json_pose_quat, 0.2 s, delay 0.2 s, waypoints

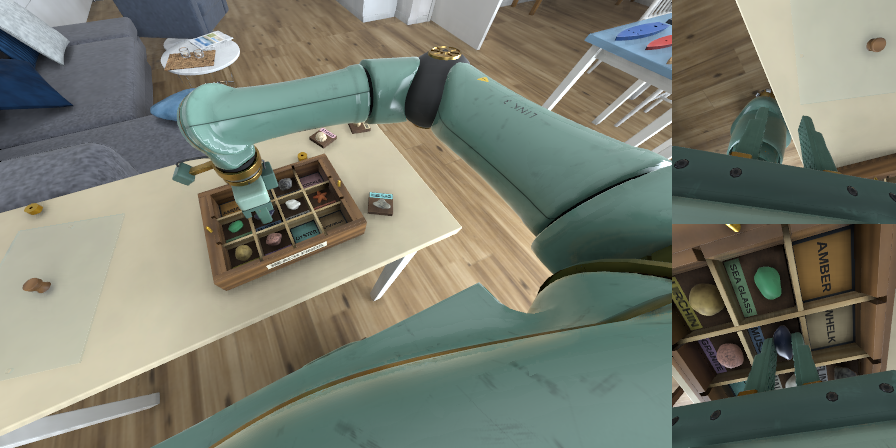R 476 8 841, 1 -1 -100, 100 1 0, 19. L 320 422 977, 0 -1 -100, 84 -54 0, 36. Base. Camera 184 -26 1229, 46 -20 -86, -40 -92 0
{"right": {"position": [0.476, 0.008, 0.841], "rotation": [0.004, 0.704, 0.710, 0.000], "gripper": 0.019}, "left": {"position": [0.320, 0.422, 0.977], "rotation": [0.003, 0.877, 0.481, -0.002], "gripper": 0.036}, "base": [0.000, 0.000, 0.000]}

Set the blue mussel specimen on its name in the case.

{"right": {"position": [0.476, 0.008, 0.835], "gripper": 0.033}}
